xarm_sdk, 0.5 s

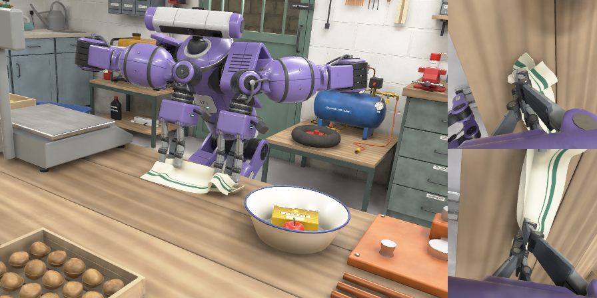R 519 188 838, 28 2 -96, 96 7 28, 0. L 502 368 837, 28 2 -96, 96 7 28, 0. Camera 1435 914 1264, -81 -49 -31, -53 84 7
right.set_servo_cartesian([519.2, 188.1, 838.4, 163.6, -0.1, 94.4])
right.set_gripper_position(0)
left.set_servo_cartesian([502.2, 367.8, 837.1, 163.8, 0.1, 94.3])
left.set_gripper_position(0)

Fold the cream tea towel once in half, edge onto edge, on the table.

right.set_servo_cartesian([509.7, 186.0, 836.9, 146.6, 0.4, 94.3])
left.set_servo_cartesian([492.4, 367.4, 836.8, 146.6, -0.1, 94.0])
